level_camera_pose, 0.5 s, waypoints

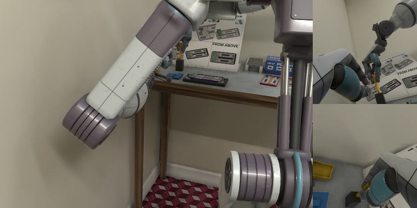R 129 322 1563, -6 100 5, -69 -8 72, 0, tips 21 46 153, 24 69 155, 9 56 79. L 69 347 1430, 44 36 82, 4 91 -42, 0, tips 22 -45 154, 25 -71 155, 9 -55 93. Base. Camera 1254, 1 37 93, 100 -3 0
R532581641494600505431492572000t500500500i500500500m500500500 L517587608544536582504591458000t500500500i500500500m500500500 B500500500

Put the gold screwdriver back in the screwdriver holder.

R533583641494600505431493572075t500446501i497557499m500500510 L517587608544536582504591458001i500500501m500500499
